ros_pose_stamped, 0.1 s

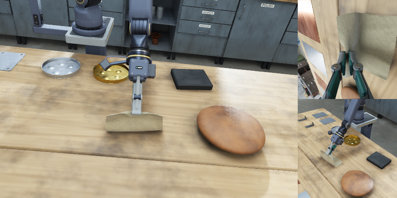R 548 217 76, 65 4 -76, -76 -5 -65, 6. Camera 1067 213 499, -80 5 -59, -1 99 11
pose: {position: {x: 0.5478, y: 0.2172, z: 0.0762}, orientation: {x: -0.684, y: 0.642, z: -0.236, w: 0.254}}
gripper: {position: 0.0063}

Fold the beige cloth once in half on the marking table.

pose: {position: {x: 0.5365, y: 0.2156, z: 0.0732}, orientation: {x: -0.675, y: 0.632, z: -0.261, w: 0.278}}
gripper: {position: 0.0000}
